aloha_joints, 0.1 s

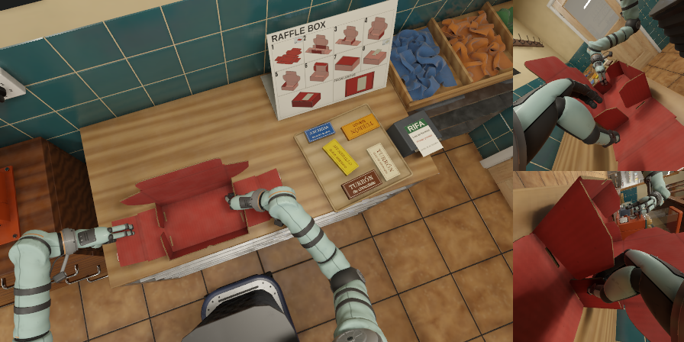R joints 18 22 -13 106 74 -77 -47, 480 -126 42, 51 7 -85, 9 99 14, 0, tips 13 35 104, 18 43 104, 3 45 105. L joints 32 45 -14 87 135 -98 -38, 462 209 120, 1 -38 -92, -2 92 -38, 53, tips 13 -7 105, 18 -72 106, 3 -72 105. Torso joints 309. Base. Camera 256 -112 1010, 28 -10 -95, -33 -94 1
[0.560, 0.783, -0.250, 1.520, 2.359, -1.704, -0.667, 0.65, 0.013, -0.007, 0.105, 0.018, -0.072, 0.106, 0.003, -0.072, 0.105, 0.308, 0.381, -0.227, 1.845, 1.298, -1.349, -0.826, 0.00, 0.013, 0.035, 0.104, 0.018, 0.043, 0.104, 0.003, 0.045, 0.105, 0.309, 0.000, 0.000, 0.000]

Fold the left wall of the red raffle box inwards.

[0.527, 0.771, -0.205, 1.326, 2.497, -1.800, -0.827, 0.65, 0.013, -0.007, 0.105, 0.018, -0.072, 0.106, 0.003, -0.072, 0.105, 0.313, 0.376, -0.228, 1.817, 1.298, -1.342, -0.839, 0.00, 0.025, 0.068, 0.083, 0.016, 0.023, 0.092, 0.005, 0.028, 0.095, 0.309, 0.000, 0.000, 0.000]
